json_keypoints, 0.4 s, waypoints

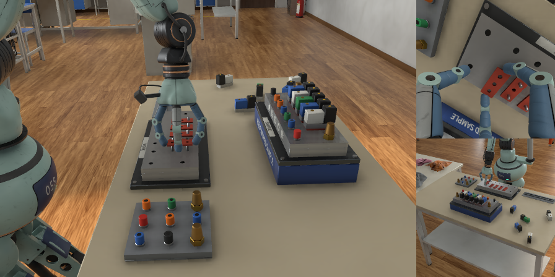R 376 -20 897, -1 -22 -98, 7 97 -22, 64, tips 0 -37 146, 36 20 146, -36 20 146. Base. Camera 381 -812 1294, 7 89 -44, 100 -9 -2
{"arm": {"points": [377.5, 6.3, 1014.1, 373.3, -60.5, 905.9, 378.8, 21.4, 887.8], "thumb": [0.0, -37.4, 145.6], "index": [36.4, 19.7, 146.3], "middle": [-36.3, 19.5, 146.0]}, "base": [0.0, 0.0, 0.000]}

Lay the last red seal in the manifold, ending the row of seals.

{"arm": {"points": [374.8, 5.6, 1004.9, 371.8, -53.7, 894.9, 377.3, 14.2, 880.2], "thumb": [0.0, -37.6, 145.4], "index": [32.1, 18.7, 145.7], "middle": [-31.8, 18.6, 145.4]}}
